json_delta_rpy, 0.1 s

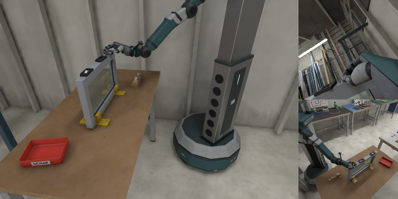R 274 701 1003, -24 96 -10, 88 27 39, 2, tips 16 39 124, 21 51 124, 3 60 126. Base. Camera -710 1154 1343, 68 -51 -53, -61 -79 -2

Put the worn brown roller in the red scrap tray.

{"arm": {"position": {"x": 0.6, "y": -0.4, "z": 3.3}, "grip": 0.00}}
